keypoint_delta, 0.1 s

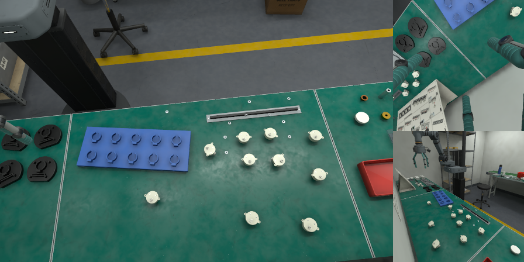R -411 415 167, 0 100 0, 100 0 9, 128. Base. Camera 1528, -4 91 41, 100 4 0

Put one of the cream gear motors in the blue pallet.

R502500500499500500499501500 B500514500
